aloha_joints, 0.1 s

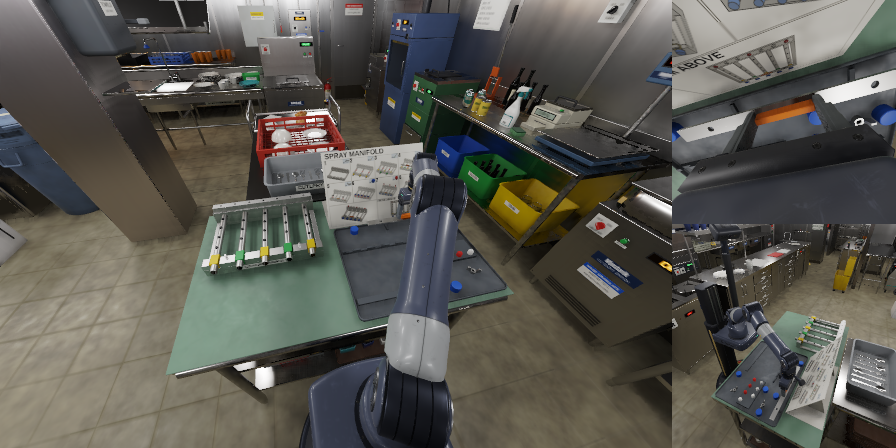R joints 28 63 37 0 80 -28, 622 -303 59, 0 0 -100, -1 -100 0, 80. Torso joints 526. Base. Camera 23 134 656, 70 -16 -69, -22 -98 0
[0.494, 1.104, 0.643, -0.003, 1.396, -0.488, 0.72, 0.526, 0.000, 0.000, 0.000]

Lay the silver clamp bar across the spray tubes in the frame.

[0.487, 1.053, 0.602, -0.003, 1.487, -0.481, 0.63, 0.527, 0.000, 0.000, 0.000]
